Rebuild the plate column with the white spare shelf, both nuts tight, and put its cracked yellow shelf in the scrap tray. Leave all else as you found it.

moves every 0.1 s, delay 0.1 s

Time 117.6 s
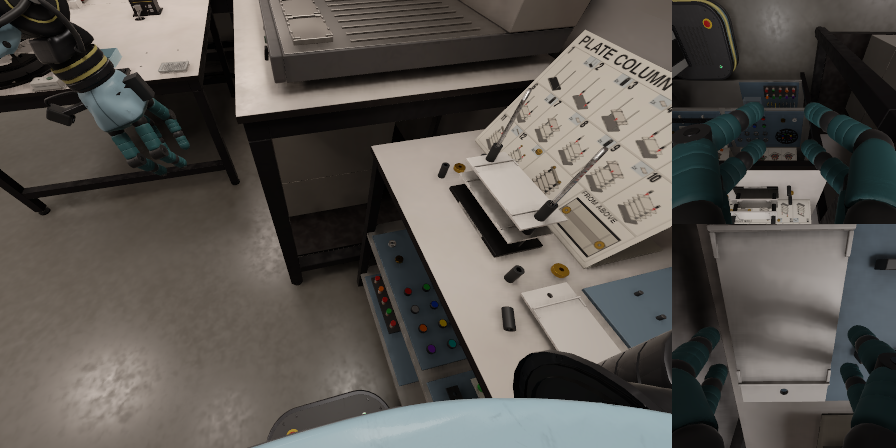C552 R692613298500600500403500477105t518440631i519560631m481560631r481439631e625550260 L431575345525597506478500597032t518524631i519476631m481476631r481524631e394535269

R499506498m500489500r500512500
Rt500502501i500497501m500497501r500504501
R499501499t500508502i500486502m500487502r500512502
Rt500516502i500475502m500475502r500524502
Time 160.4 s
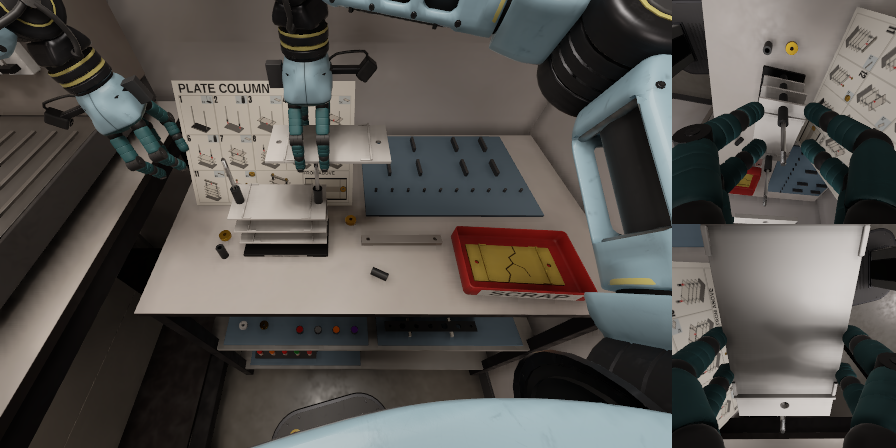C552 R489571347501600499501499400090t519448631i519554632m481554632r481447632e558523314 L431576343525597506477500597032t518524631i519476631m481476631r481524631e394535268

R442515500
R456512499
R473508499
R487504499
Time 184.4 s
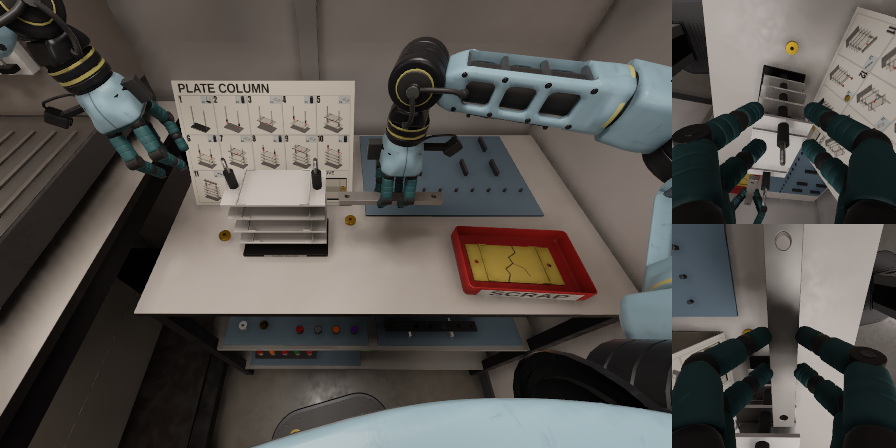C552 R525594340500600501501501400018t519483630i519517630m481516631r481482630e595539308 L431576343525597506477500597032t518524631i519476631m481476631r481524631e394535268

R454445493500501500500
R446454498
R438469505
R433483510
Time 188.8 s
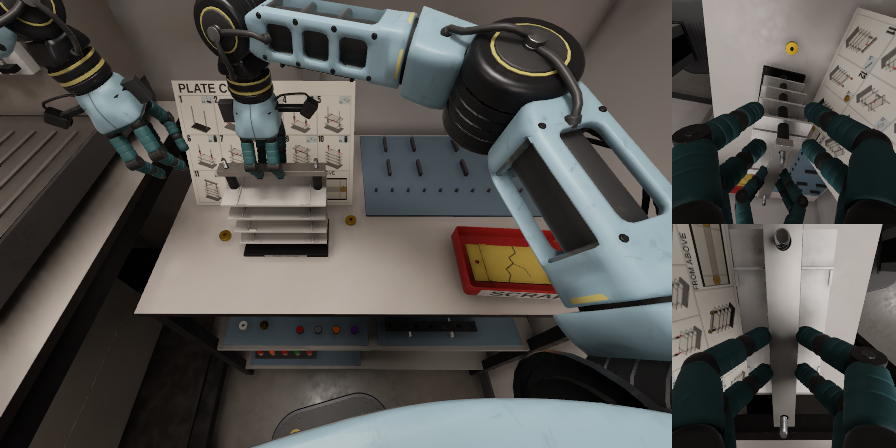C552 R471584347500600500501500400019t519482630i519518631m481517631r481482630e542534316 L431576343525597506477500597032t518524631i519476631m481476631r481524631e394535268

Rt500495500i500504500m500504500r500495500
hold
Rt500498500i500504500m500504500
Rt500499500m500504500r500498500
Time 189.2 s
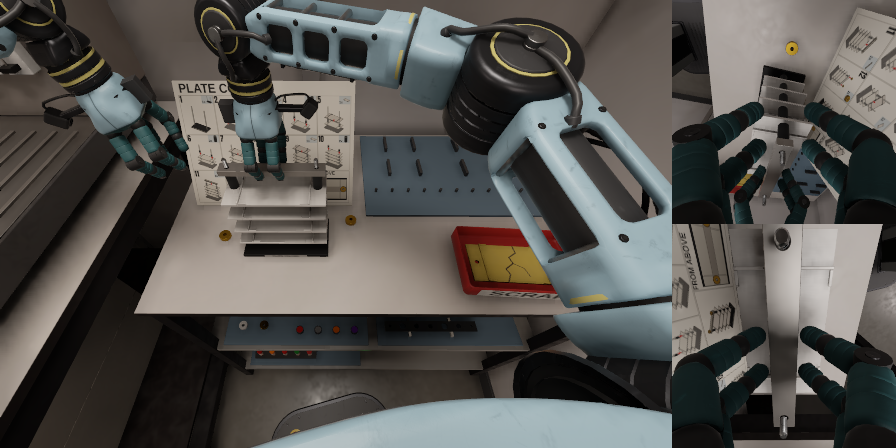C552 R472584347500600500501500400028t519477630i519521631m481521631r481477630e542534316 L431576343525597506477500597032t518524631i519476631m481476631r481524631e394535268

Rt500499500i500503500
Rt500498501r500498500
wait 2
R501493499 L501501499500501500500t500502500i500498500m500498500r500502500
R501485499 L502504499
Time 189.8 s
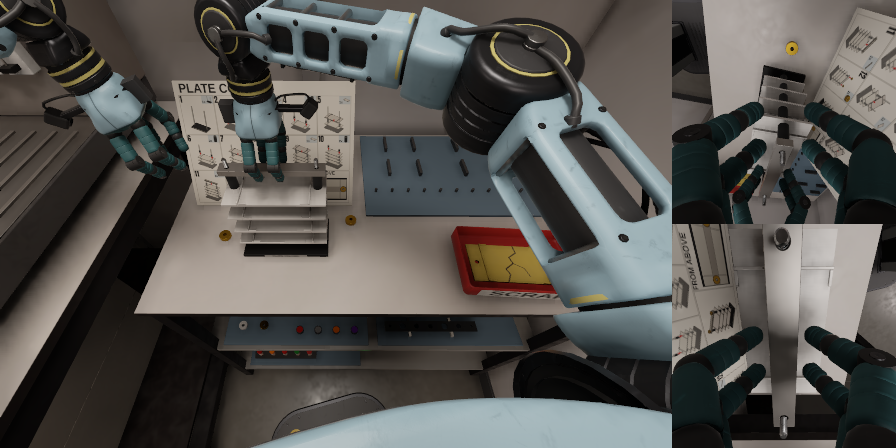C552 R471584347500600500501500400033t519475631i519525631m481525631r481475631e542534316 L431576343525597506477500597032t518524631i519476631m481476631r481524631e394535268

R502470499 L502509500500502500500
R504460499t500499500i500501500m500501500r500499500 L502515500
R512461501500500501500 L502521501500503500500
R523470503500500502500 L503527501500504500500
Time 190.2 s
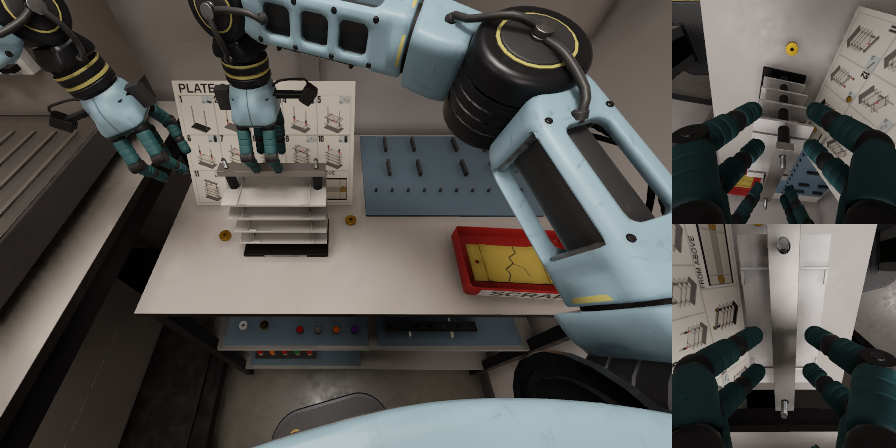C552 R472579348500600500501500400033t519475631i519525631m481525631r481475631e541531315 L431578343525597506478500598035t518526632i519474631m481475631r481526631e394536268

R541482507500500503500m500501500 L504532502501505500500
R557492511500500504500 L505537503501505500500
R568499513500500505500 L505539503501505500500
R572506514500500506500e570507500 L504540502500505500500
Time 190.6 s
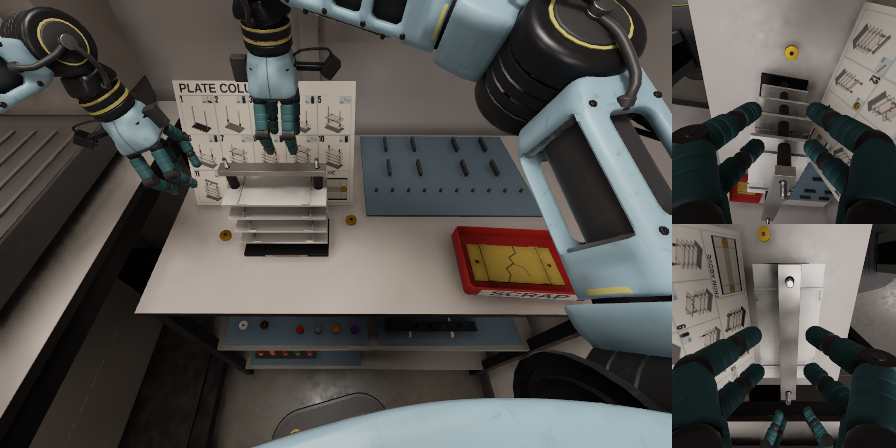C552 R479570349498600500501500400035t519474631i519525631m481526631r481474631e552528316 L432586344526596505482500598036t518526632i519474631m481474631r481526631e394540269

R567519513499500507500e565513497 L503540502500506500500
R558534513499501507500 L503540502500506501500
R542551511499501507500 L503540502501506500500
R527562509500501506500 L503540502501505500500
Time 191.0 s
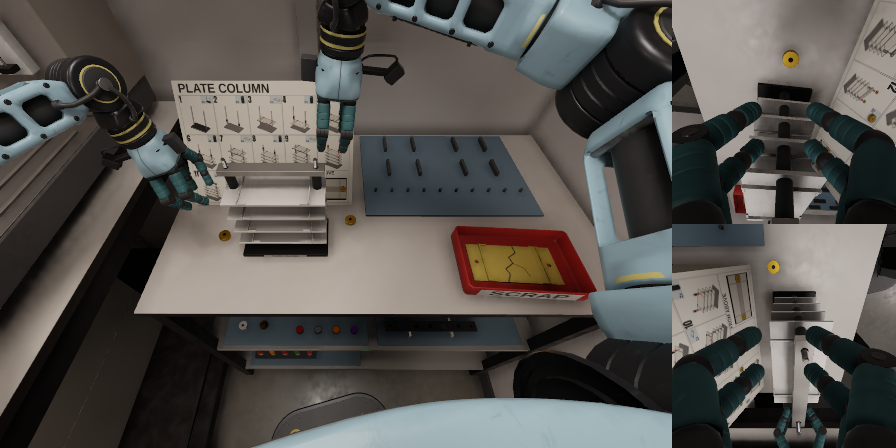C552 R502574354489599500501500400035t519474631i519525631m481526631r481474631e573531316 L433601346526596503489500599036t518526632i519474631m481474631r481526631e394545271

R514570507500501506500 L502540503501505500500
R507572505500500505500 L502540502500505500500
R504573505500500506500 L502538502500505500500
R503573505500500506500 L502535501500505500500
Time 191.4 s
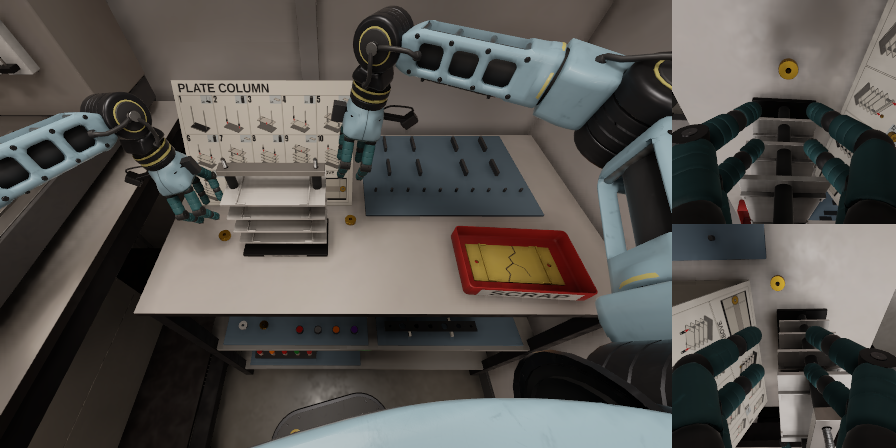C552 R508595358483599500500500400035t519474631i519525631m481526631r481474631e582541315 L433613347526596501495500600036t518526632i519474631m481474631r481526631e396551273

R503570505501501506500 L502529501501504500500
R502565504501501505500 L502524501501503501500
R501552503501501504500 L502517500
R501537501 L501511500501502500500
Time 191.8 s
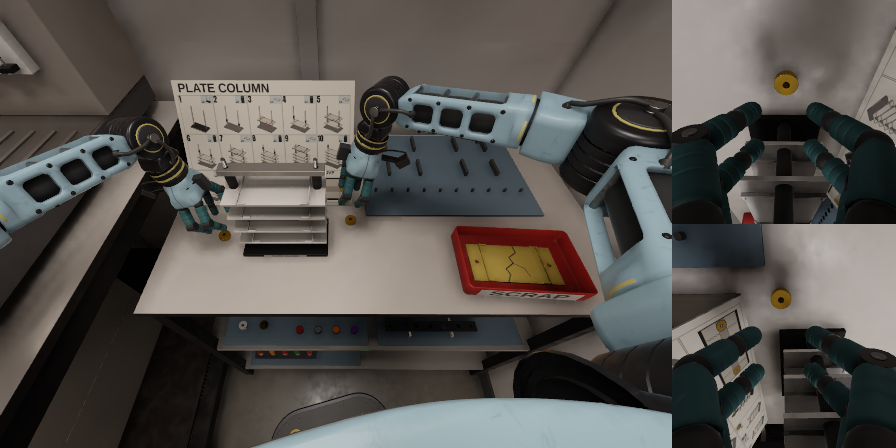C552 R509617359477597500499499400035t519474631i519526631m481526631r481474631e583551315 L434624347526596500500500600036t518526632i519474631m481474631r481526631e399556275

R500521500501500502500
hold
L500500498500500500500
hold
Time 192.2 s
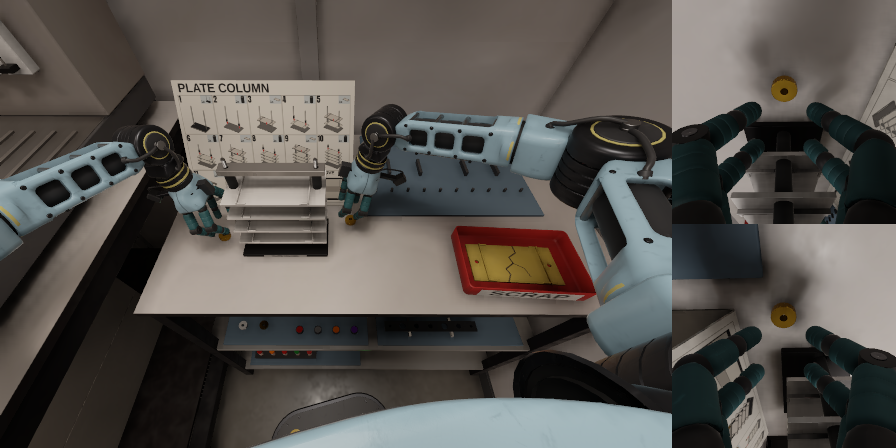C552 R509627360475597500499500400035t519474631i519526631m481526631r481474631e583556315 L434627348526596500502499600036t518526632i519474631m481474631r481526631e399557275

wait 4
R499499499
hold
hold
hold
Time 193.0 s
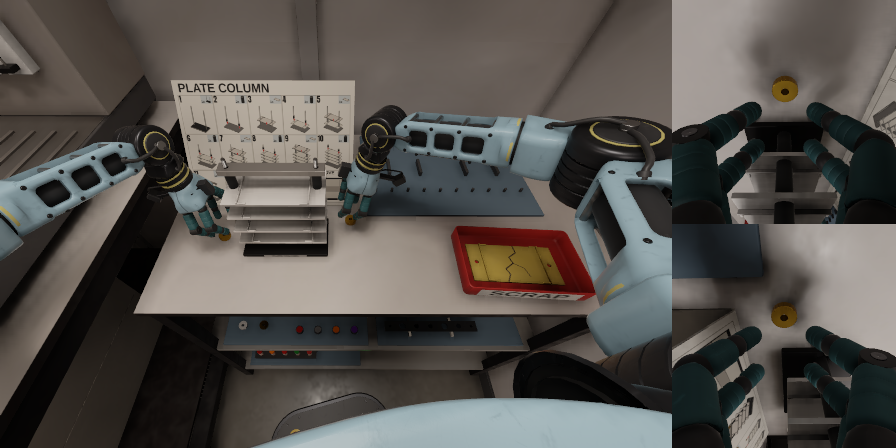C552 R509627360474597500499500400035t519474631i519526631m481526631r481474631e583556315 L434627348526597500501500600036t518526632i519474631m481474631r481526631e399557275

hold
R499504499 L501505499
R497511499e492502503 L503512499
R495521499 L505522500
R493528499500501500500 L506529500
R494527499 L506528500
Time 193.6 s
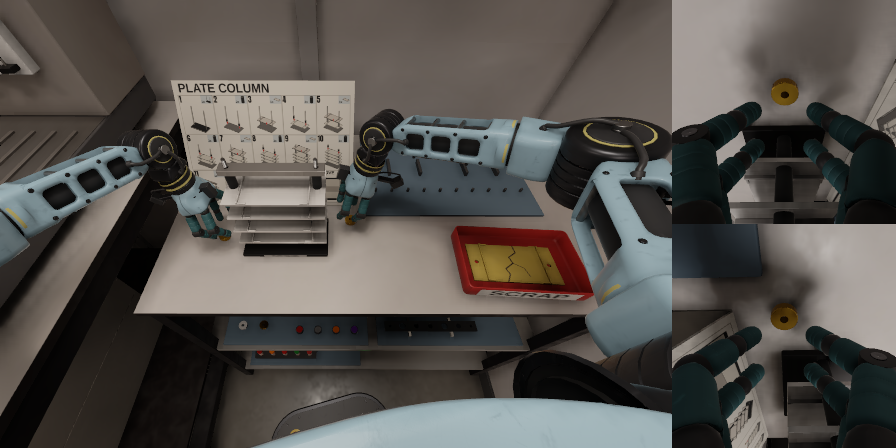C552 R508630360474597500499500400035t519474631i519526631m481526631r481474631e581556316 L435630348526596500501500600036t518526632i519474631m481474631r481526631e400559276

R495521499t500506500i500495500m500494500r500505500 L504521499t500494500i500506500m500505500r500494500
R498513499t500502500i500498500m500498500r500501500 L503513498i500511500r500489500
R499507498t500507498i500490498m500490498r500510498 Lt500494500i500505500m500505500r500495500
R500503498t500505500i500496500m500495500r500504500 L501503499t500494500i500505500m500505500r500495500
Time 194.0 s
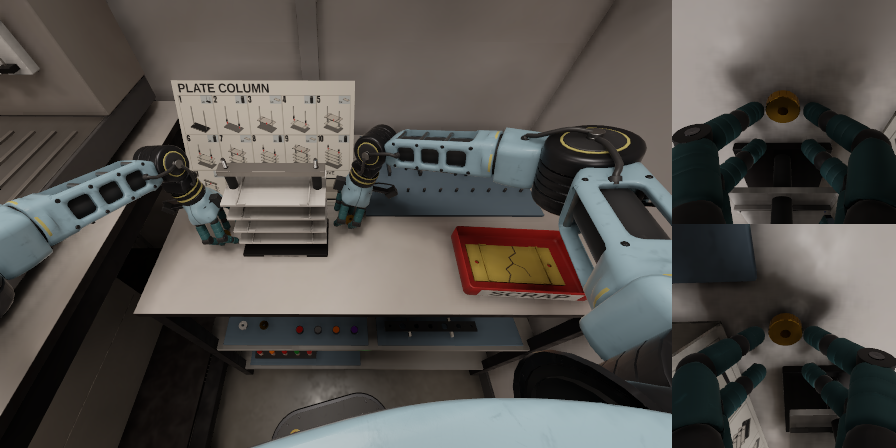C553 R506637360474597500498500400031t519477631i519524631m481524631r481476631e578560316 L436637348526596499502500600031t518523632i519476631m481476631r481524631e403562277

Ri500496500 Lt500499500i500500499m500505500r500497500
R500500499t500498501i500502501m500497501r500502501 Lt500498499i500502499m500501499r500498499
Rr500503501 Lt500493497i500512496m500509497r500490497
Lt500487495i500521492m500516493r500482492
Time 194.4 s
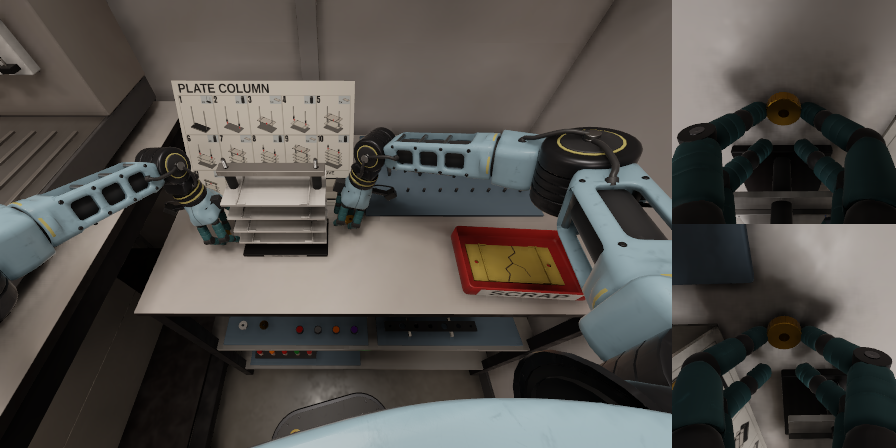C552 R506638360474597500498500400025t519480631i519521631m481518631r481481630e578560316 L436638348526597500501500600024t518520632i519479631m481482631r481517631e403563277

Rt500506498i500493498m500495498r500504498 Lt500483493i500527488m500522490r500478489
Rt500513496i500484495m500486494r500513495 Li500526489m500516492r500484492
Rt500518493i500476490m500478489r500520490 Li500526489m500511495
Rt500516494i500476490r500518492 L500499498t500484494
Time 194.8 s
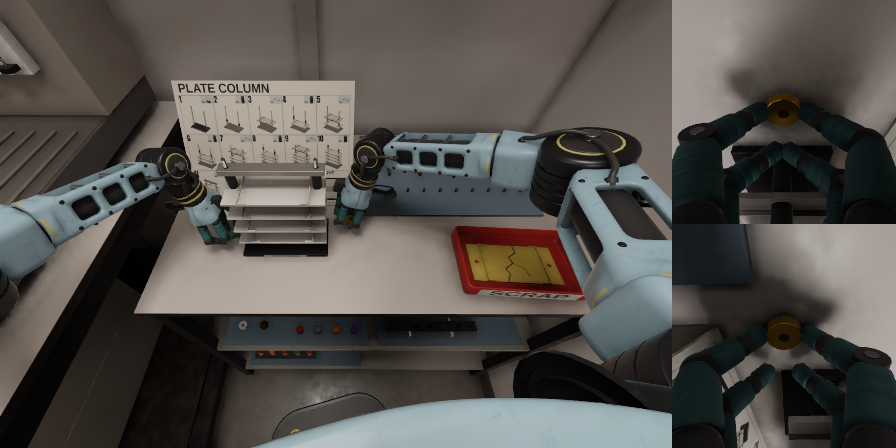C552 R506638360474597500498500400023t519481631i519520631m481513630r481486629e578560316 L437638348526597500501500600021t518518630i519481631m481493626r481505626e403563277

R500493499t500516494i500475489m500488494 L500494498
R500485499 L500486498
R500469498t500515495 L500471499t500486496i500523491m500508497r500492497
R500455497 L500456499t500491498i500516495m500501500r500499500
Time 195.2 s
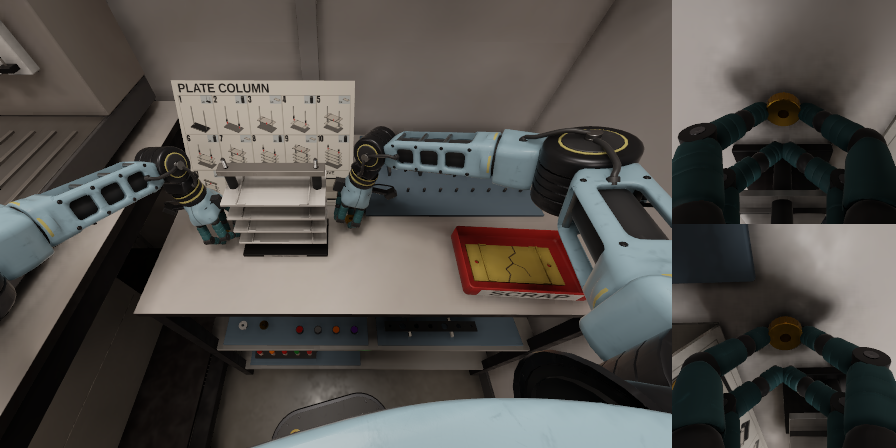C552 R506638360474597500498500400021t519483630i519520631m481505626r481493627e579559316 L437638348526597500501500600021t518518630i519481631m481493627r481505626e403562277

R500442493 L501442499t500493498i500513496m500498501r500502501
R500434490 L501434498t500492497i500515495m500499500r500501500e494468499
R500428486500499500500 L502428498t500490497i500517494m500503499r500497499
R500426485 L502426498t500488496i500520493m500506498r500494498
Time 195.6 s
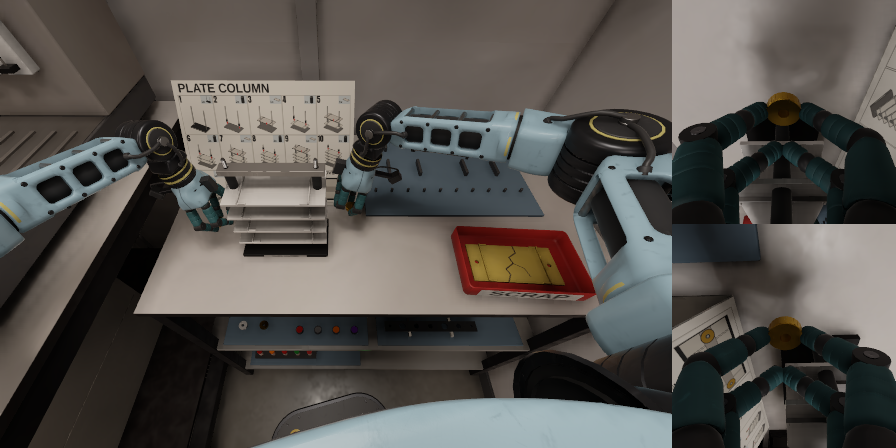C552 R506621359474597501498500400021t519483630i519520631m481505626r481493627e582553315 L437622348526597500501499600022t518519631i519481631m481492628r481507627e400555275

R500425483 L502424498499499500500t500486495i500522491m500508496r500492496
R500425483499499500500 L502424498t500485494i500524490m500509495r500491495
R500424483e502469495 L502424498t500483493i500526488m500511494r500489494
R499426483 L503425498
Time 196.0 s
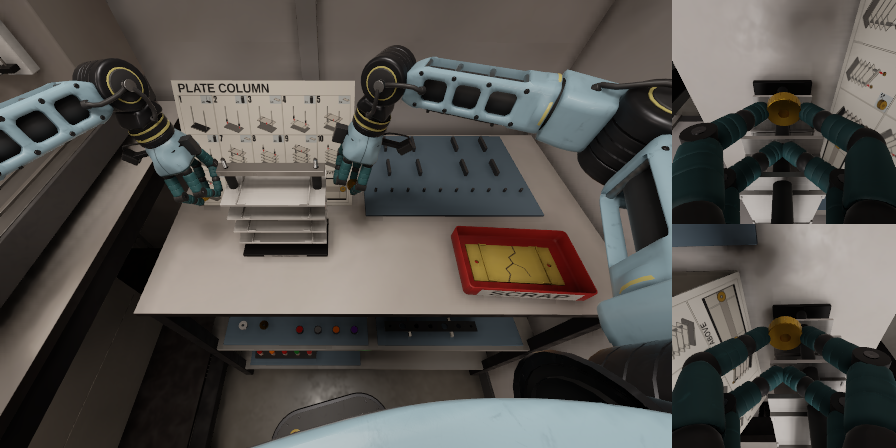C552 R506598355474597501499501400021t519483630i519520631m481505626r481493627e586544314 L437599348526597500500499600021t518518631i519481631m481493627r481505627e399544275

R491433484 L510433498t500484494
R481444485499499500500 L518444498500500499500
R465462488 L533462498
R453478491500499501500 L544478498t500486495i500523490m500508496r500492496
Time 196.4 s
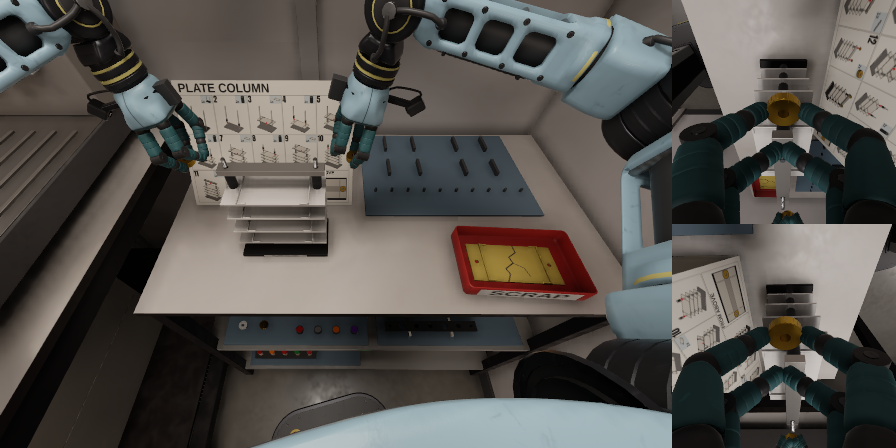C552 R504577350474597501499500400021t519483630i519520631m481505626r481493627e585535313 L439577348526597500500500600021t518518631i519481631m481493627r481505627e401536276

R453491494 L544490498t500491497i500516494m500501499r500499499
R462496495 L536497498t500493499i500513496m500498501r500502501
R477499496 L523498497
L512499497t500492498
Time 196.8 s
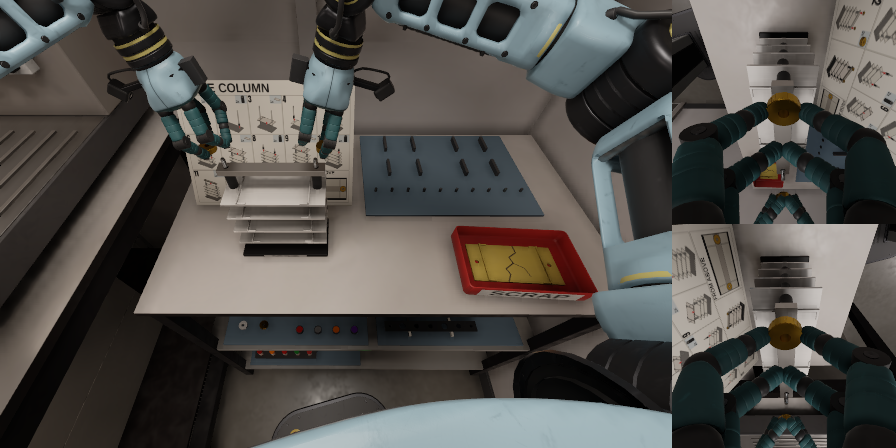C552 R490571348474596500500500400021t519483630i519520631m481505626r481493627e573532315 L452572348527596500500500600022t518519631i519481631m481492627r481506627e407533278

hold
hold
hold
hold
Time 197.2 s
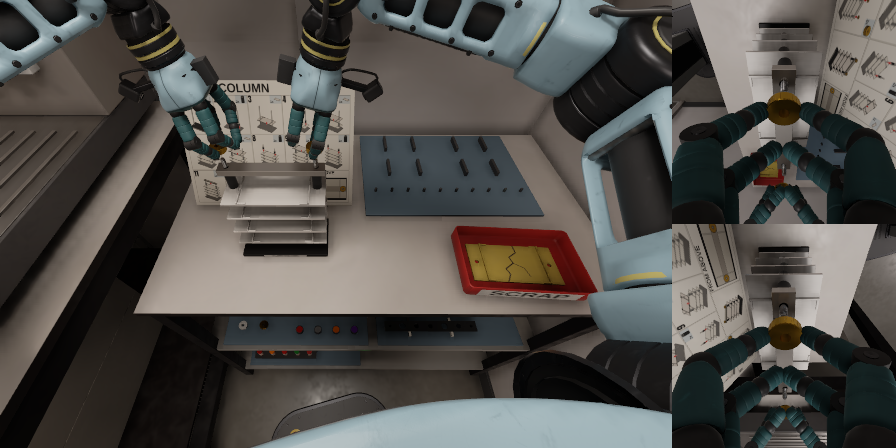C552 R487571348473596500500500400021t519483630i519520631m481505626r481493627e571532316 L455572348527596500500500600022t518519631i519481631m481491628r481507628e408533279

R500499499
hold
R500501499500500499500 L500501498
R500502499 L500504499
R501505500499500499500 L500506499
R501506500 L500507499
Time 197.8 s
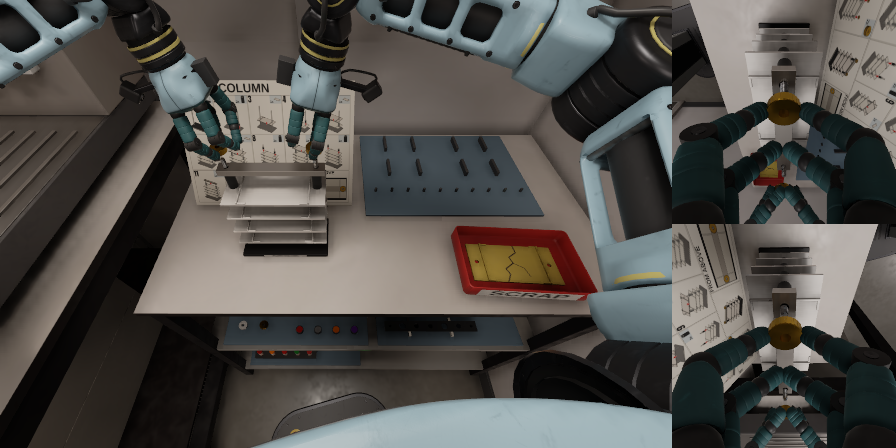C552 R487572348474596500500500400021t519483630i519520631m481505626r481493627e571532316 L455572348527596500500500600022t518519631i519481631m481491628r481507628e408533279

R501507499 L500507498
R500507499 L501507498
R500507498 L501506498
R500507498 L501506498
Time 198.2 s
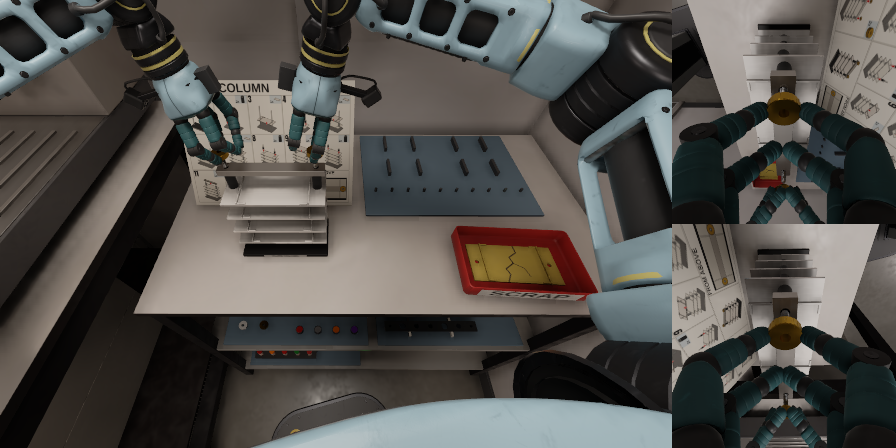C552 R488574348474597499500499400021t519483630i519520631m481505626r481493627e571533316 L455575348527596500500500600022t518519631i519481631m481491628r481507628e407534279

R500507498 L500506498
R500507499 L500506499
R500507499 L500506499
R501507499 L500506499
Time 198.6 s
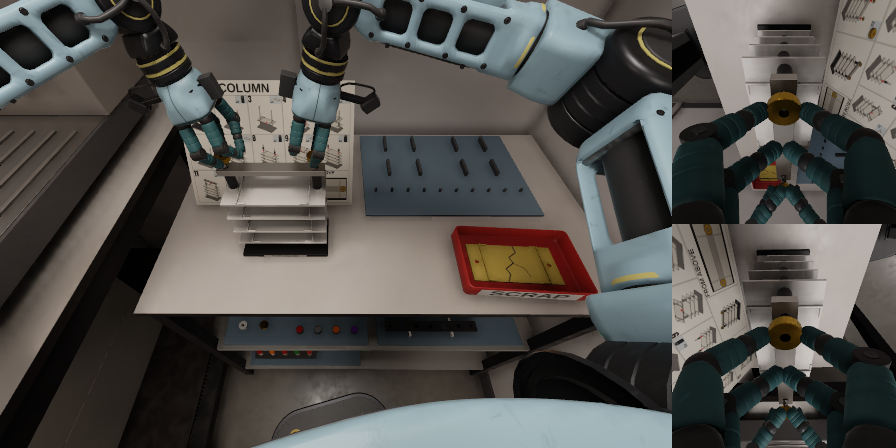C552 R487576348474597499500499400021t519483630i519520631m481505626r481493627e571534317 L455577348527596500500500600022t518519631i519481631m481491628r481507628e407535279

hold
R501503498
hold
Lt500491497i500515494m500502499r500499499
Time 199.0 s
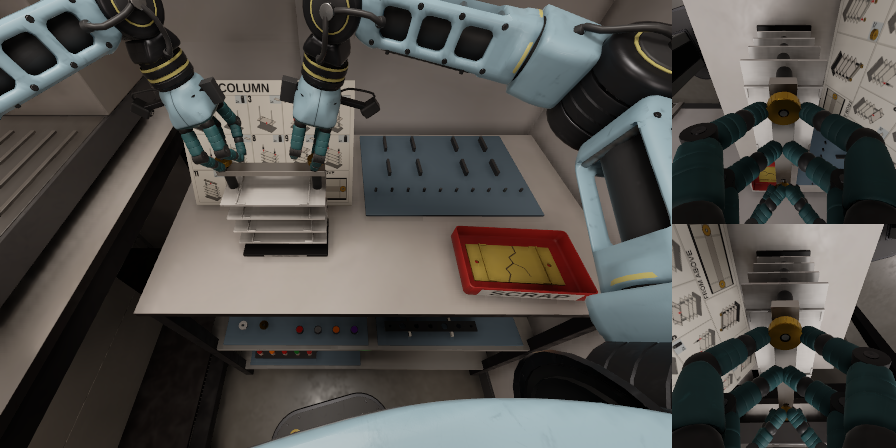C552 R488578348474597499500499400021t519483630i519520631m481505626r481493627e571534317 L455578348527596500500500600022t518519631i519480631m481491628r481507628e407536279

Lt500492497i500514495m500501500
hold
hold
Lr500500501
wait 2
Rt500508497i500485495m500494497r500506497 Lt500496499i500508498
Rt500501500i500499500m500499500r500501500 Lt500499500i500501500r500500499
Rt500498500i500502500m500502500r500498500 Lt500502500i500498500m500498500r500502499
Rt500496500i500504500m500504500r500496500 Lt500504500i500496500m500495501r500504500
Rt500494499i500506499m500511501r500491501 Lt500506499i500494499m500489501r500511501
Rt500494500i500506500m500514503r500488503 Lt500505500m500488502r500513503
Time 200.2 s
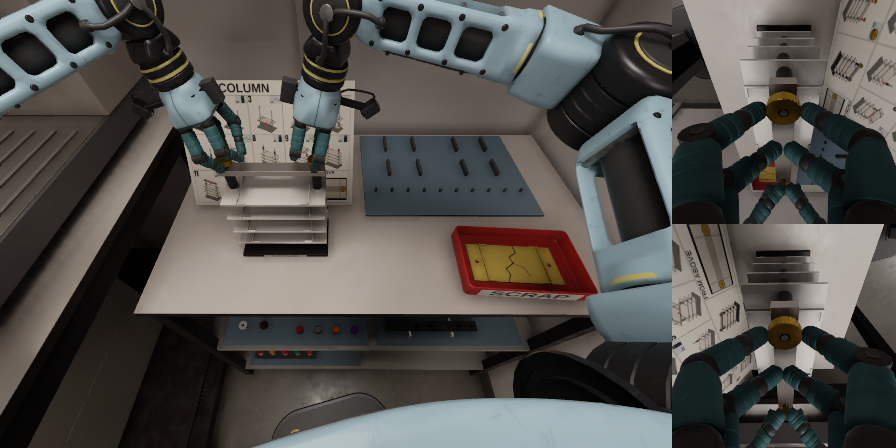C552 R488579348474597499500499400026t519480631i519522631m481507627r481491627e571535317 L455578348527596500500500600026t518521631i519478632m481490628r481508627e407536279

Rt500497500i500501500m500513503r500489503 Lt500502500i500498500m500490502r500512503
Rt500500501m500510503r500491503 Li500501500m500493502r500509502
R501500499500500499500 L500500498500499501500
R502500499500500497500m500504501r500496501 L499500498500499503500i500501500m500497501
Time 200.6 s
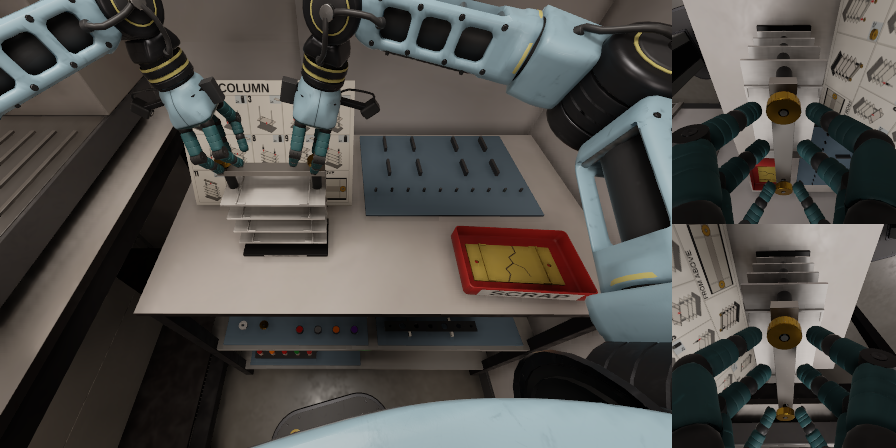C552 R488579348474597499500499400034t519475631i519525631m481520630r481480630e571535317 L455578348527596500500500600034t518525631i519474631m481479630r481521630e407536279

R503500498500500495500 L498500498500500505500m500498500
R504500498501500493500 L497501499500500507500
R504500498501500492500 L496501499500500508500
R504500499501500491500 L496501499500500509500
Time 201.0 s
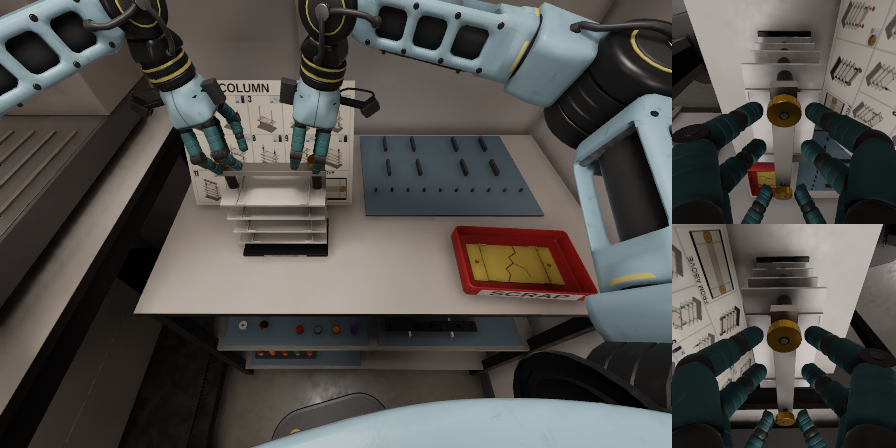C552 R488579348478598499500499400033t519476631i519525631m481524631r481476631e570534317 L454579348523597500500500600033t518525631i519475631m481476631r481524631e407535279

R505501499500500491500 L496501499500500509500
R504501498500500491500 L496501499500500509500
R505501498500500491500 L496501498500500509500
R505501498500500491500 L496501498500500510500
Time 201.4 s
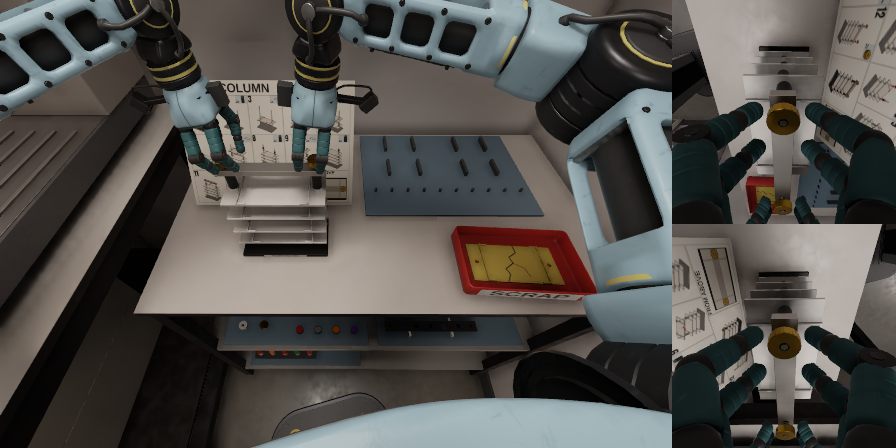C552 R490579348487599500500500400033t519476631i519524631m481524631r481476631e567532317 L453579348513599500500500600033t518525631i519475631m481476631r481524631e410534280

R504501498500500491500 L496501498500500509500
R504501499500500492500 L497501499501500508500
R503501498500500494500 L498501499501500506500
R502500499
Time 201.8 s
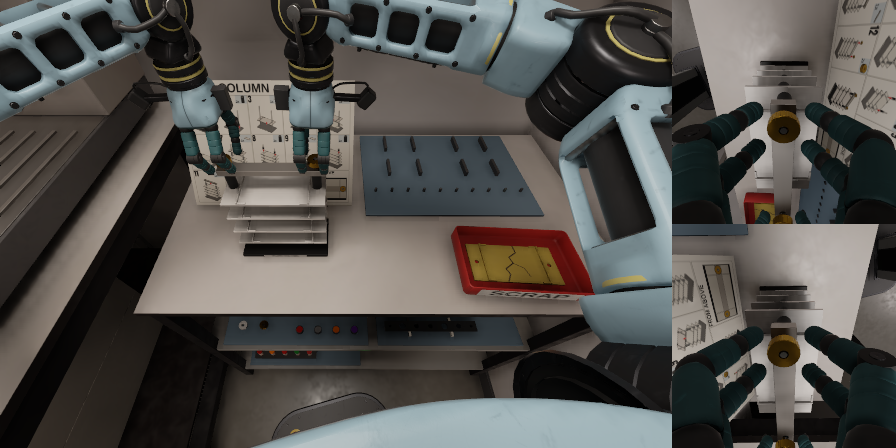C552 R491580347497600500500500400033t519476631i519524631m481524631r481476631e563531317 L451580348504600500500500600033t518525631i519475631m481476631r481524631e412532281

L499500498500500502500
hold
hold
L500499499
